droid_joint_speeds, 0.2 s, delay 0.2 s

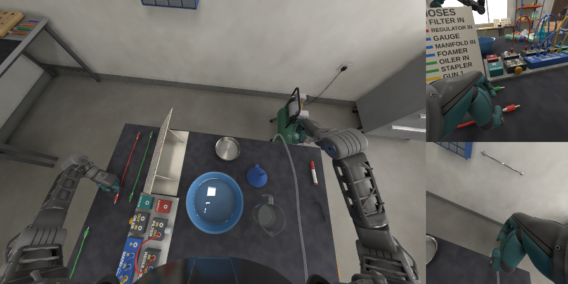R joints -7 45 6 127 34 -78 39, 469 -348 290, 4 16 -99, 97 -24 0, 12, tips 17 28 107, 17 66 107, 7 44 74, -10 41 66. L joints 3 49 -9 56 -101 105 71, 246 534 50, -48 4 -88, 9 100 0, 11, tips 17 -29 106, 17 -66 107, 6 -43 74, -10 -40 66. Torso joints 467. Base. Head 0 69. Camera 216 0 856, 36 0 -93, 0 -100 0

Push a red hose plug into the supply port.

[0.00, 0.00, 0.00, 0.00, 0.00, 0.00, 0.00, 0.88, 0.000, 0.000, 0.000, 0.000, 0.000, 0.000, 0.000, 0.000, 0.000, 0.000, 0.000, 0.000, 0.05, -0.01, -0.04, -0.04, -0.01, 0.03, 0.01, 0.89, 0.000, 0.000, 0.000, 0.000, 0.000, 0.000, 0.000, 0.000, 0.000, 0.000, 0.000, 0.000, 0.000, 0.000, 0.000, 0.00, 0.00, 0.00]
